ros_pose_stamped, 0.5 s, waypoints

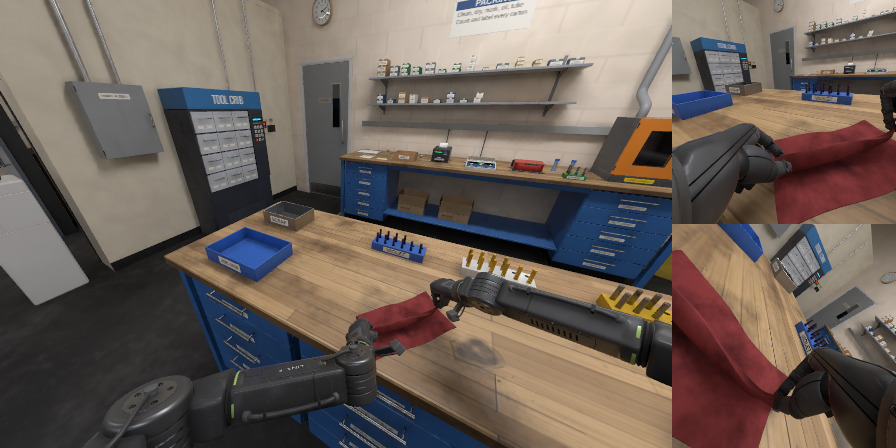R 523 -438 921, 16 -15 -97, 98 12 15, 0, tips 9 33 105, 14 42 105, 5 38 53, -8 36 47, -18 35 43. L 476 -224 914, 19 -61 -77, -98 -12 -14, 0, tips 14 -47 102, 13 -60 104, 5 -38 54, -9 -36 47, -18 -35 43. Camera 141 -27 1432, 86 -23 -46, -26 -96 0
right_pose: {position: {x: 0.5231, y: -0.4379, z: 0.9209}, orientation: {x: 0.663, y: 0.740, z: -0.003, w: 0.113}}
right_gripper: {position: 0.0000}
right_thumb: {thumb_x: 0.0092, thumb_y: 0.0329, thumb_z: 0.1050}
right_index: {index_x: 0.0142, index_y: 0.0415, index_z: 0.1050}
right_middle: {middle_x: 0.0051, middle_y: 0.0379, middle_z: 0.0528}
right_ring: {ring_x: -0.0081, ring_y: 0.0361, ring_z: 0.0469}
right_little: {little_x: -0.0185, little_y: 0.0353, little_z: 0.0426}
left_pose: {position: {x: 0.4762, y: -0.2235, z: 0.9137}, orientation: {x: 0.689, y: -0.639, z: 0.294, w: 0.172}}
left_gripper: {position: 0.0000}
left_thumb: {thumb_x: 0.0140, thumb_y: -0.0474, thumb_z: 0.1017}
left_index: {index_x: 0.0130, index_y: -0.0602, index_z: 0.1044}
left_middle: {middle_x: 0.0054, middle_y: -0.0381, middle_z: 0.0541}
left_ring: {ring_x: -0.0086, ring_y: -0.0360, ring_z: 0.0471}
left_little: {little_x: -0.0184, little_y: -0.0353, little_z: 0.0428}

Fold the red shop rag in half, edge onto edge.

right_pose: {position: {x: 0.5388, y: -0.4369, z: 0.9178}, orientation: {x: 0.675, y: 0.730, z: -0.005, w: 0.109}}
right_gripper: {position: 0.0004}
right_thumb: {thumb_x: 0.0148, thumb_y: 0.0542, thumb_z: 0.0965}
right_index: {index_x: 0.0181, index_y: 0.0235, index_z: 0.0966}
right_middle: {middle_x: 0.0050, middle_y: 0.0379, middle_z: 0.0527}
right_ring: {ring_x: -0.0082, ring_y: 0.0362, ring_z: 0.0467}
right_little: {little_x: -0.0180, little_y: 0.0346, little_z: 0.0432}
left_pose: {position: {x: 0.4977, y: -0.2212, z: 0.9108}, orientation: {x: 0.680, y: -0.650, z: 0.289, w: 0.178}}
left_gripper: {position: 0.0004}
left_thumb: {thumb_x: 0.0132, thumb_y: -0.0490, thumb_z: 0.1010}
left_index: {index_x: 0.0132, index_y: -0.0576, index_z: 0.1039}
left_middle: {middle_x: 0.0058, middle_y: -0.0384, middle_z: 0.0535}
left_ring: {ring_x: -0.0090, ring_y: -0.0355, ring_z: 0.0467}
left_little: {little_x: -0.0179, little_y: -0.0346, little_z: 0.0427}
